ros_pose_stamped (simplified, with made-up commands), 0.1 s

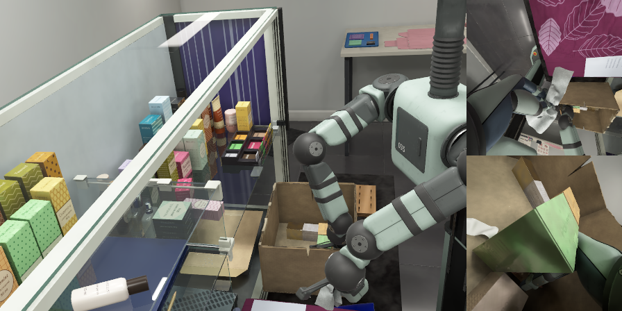R 241 -168 47, -12 5 -99, -37 -93 0, 81, tips 13 -10 103, 18 88 105, 3 90 105, -11 90 102. L 416 226 359, 4 -93 -36, 56 -28 79, 0, tips 10 -36 104, 19 -41 105, 3 -42 107, -10 -38 102. Base. Camera 702 966 1093, -11 -88 -46, -98 19 -11
right_pose: {position: {x: 0.2409, y: -0.1684, z: 0.0474}, orientation: {x: -0.979, y: 0.191, z: 0.065, w: 0.013}}
right_gripper: {position: 0.0806}
right_thumb: {thumb_x: 0.0129, thumb_y: -0.0104, thumb_z: 0.1033}
right_index: {index_x: 0.0180, index_y: 0.0877, index_z: 0.1047}
right_middle: {middle_x: 0.0035, middle_y: 0.0898, middle_z: 0.1050}
right_ring: {ring_x: -0.0109, ring_y: 0.0901, ring_z: 0.1022}
left_pose: {position: {x: 0.4156, y: 0.2260, z: 0.3593}, orientation: {x: 0.785, y: 0.251, z: -0.148, w: 0.547}}
left_gripper: {position: 0.0000}
left_thumb: {thumb_x: 0.0102, thumb_y: -0.0362, thumb_z: 0.1037}
left_index: {index_x: 0.0186, index_y: -0.0413, index_z: 0.1053}
left_middle: {middle_x: 0.0030, middle_y: -0.0418, middle_z: 0.1070}
left_ring: {ring_x: -0.0104, ring_y: -0.0382, ring_z: 0.1025}
base: {forward: 0.0000, left: 0.0000, turn_left: 0.000}

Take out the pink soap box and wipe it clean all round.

right_pose: {position: {x: 0.2410, y: -0.1685, z: 0.0476}, orientation: {x: -0.979, y: 0.191, z: 0.065, w: 0.012}}
right_gripper: {position: 0.0728}
right_thumb: {thumb_x: 0.0129, thumb_y: -0.0020, thumb_z: 0.1044}
right_index: {index_x: 0.0180, index_y: 0.0830, index_z: 0.1048}
right_middle: {middle_x: 0.0035, middle_y: 0.0842, middle_z: 0.1050}
right_ring: {ring_x: -0.0109, ring_y: 0.0856, ring_z: 0.1022}
left_pose: {position: {x: 0.4156, y: 0.2261, z: 0.3592}, orientation: {x: 0.785, y: 0.251, z: -0.148, w: 0.547}}
left_thumb: {thumb_x: 0.0169, thumb_y: -0.0634, thumb_z: 0.0884}
left_index: {index_x: 0.0153, index_y: -0.0236, index_z: 0.0963}
left_middle: {middle_x: 0.0045, middle_y: -0.0291, middle_z: 0.0995}
left_ring: {ring_x: -0.0104, ring_y: -0.0384, ring_z: 0.1024}
base: {forward: 0.0000, left: 0.0001, turn_left: 0.000}
